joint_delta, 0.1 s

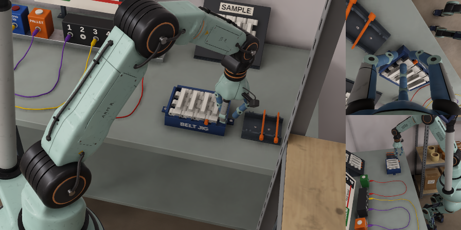R joints -8 24 92 -2 54 -144, 501 74 95, -1 0 -100, -89 45 1, 28, tips 0 -22 146, 19 11 147, -19 11 146. Torso joints 237. Base. Camera -173 -670 1054, 39 60 -70, 86 -51 4

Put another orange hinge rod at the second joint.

R523560393504541544501t500500500i500500500m499501500 B500500500
